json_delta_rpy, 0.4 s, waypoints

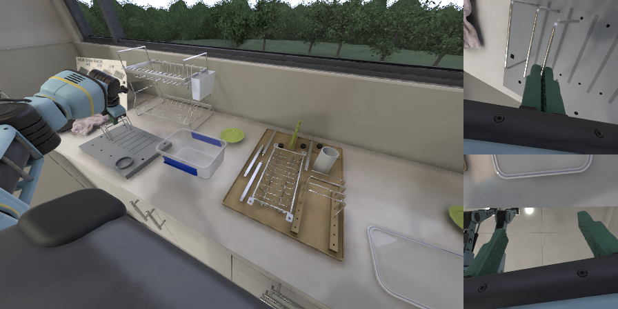R 354 -381 1107, 0 0 -100, 20 -98 0, 90. L 490 795 977, 3 49 -87, -5 -87 -49, 3. Base. Head 26 43. Camera 174 37 1349, 65 33 -68, 45 -90 0

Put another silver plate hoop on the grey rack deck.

{"right": {"position": {"x": -0.9, "y": -0.9, "z": -0.1}}, "left": {"position": {"x": 2.7, "y": -0.9, "z": -2.0}, "rotation": {"roll": 0.0, "pitch": 0.0, "yaw": -0.1}, "grip": 0.00}, "base": {"forward": -0.1, "left": 0.1, "turn_left": 0.0}, "head": {"pan": 0.6, "tilt": 0.0}}
